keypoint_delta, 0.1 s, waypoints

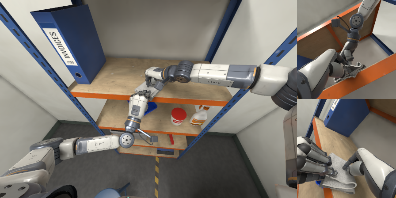R -2 340 410, -24 94 25, -67 -34 66, 0, tips 7 48 122, 18 43 123, 6 45 63, -10 43 56, -22 42 51. L 1 341 343, 33 24 91, -6 97 -23, 0, tips 14 -39 125, 16 -56 127, 7 -44 65, -10 -42 58, -21 -41 53. Camera 1666, 0 74 67, 100 0 0

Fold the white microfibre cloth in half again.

R499500500t509510497i502491496m500500501r500499501l500500500 L500495500501502500501502500t501495498i501508497m500500503r500501502l501501502
